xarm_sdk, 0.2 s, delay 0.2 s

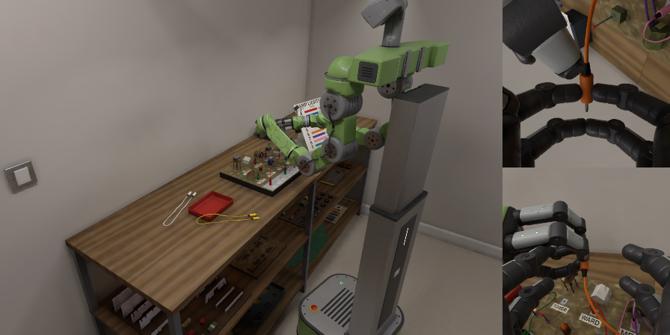R 610 -28 253, 74 65 -16, 61 -75 -23, 70, tips 18 -43 147, 18 43 146, -18 43 147, -18 -43 147. L 660 15 240, 70 -58 -42, 4 62 -79, 6, tips 19 11 130, 18 -11 130, -18 -6 130, -18 6 130. Base. Camera -581 1256 921, 65 -60 -47, -68 -73 0
right.set_servo_cartesian([609.6, -28.5, 253.5, -124.1, -73.5, -15.7])
right.set_gripper_position(472)
right.move_thumb(18.2, -43.2, 146.5)
right.move_index(18.4, 42.8, 146.4)
right.move_middle(-18.4, 42.8, 146.8)
right.move_ring(-18.4, -42.8, 146.6)
left.set_servo_cartesian([659.9, 15.3, 239.7, -118.2, 26.7, -143.5])
left.set_gripper_position(41)
left.move_thumb(19.0, 10.8, 130.3)
left.move_index(18.4, -11.2, 130.4)
left.move_middle(-18.4, -5.8, 130.4)
left.move_ring(-18.4, 5.8, 130.2)
base.move(0.0, 0.0, 0.0)

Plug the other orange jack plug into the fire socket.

right.set_servo_cartesian([609.7, -24.4, 249.3, -128.7, -72.9, -11.3])
right.set_gripper_position(367)
right.move_thumb(18.2, -33.2, 146.5)
right.move_index(18.4, 32.8, 146.4)
right.move_middle(-18.4, 32.8, 146.8)
right.move_ring(-18.4, -32.8, 146.6)
left.set_servo_cartesian([658.7, 14.7, 239.7, -118.2, 26.9, -143.5])
left.set_gripper_position(0)
left.move_thumb(18.3, 3.7, 126.3)
left.move_index(18.4, -0.2, 123.4)
left.move_middle(-18.4, 5.2, 123.4)
left.move_ring(-18.4, -5.2, 123.1)
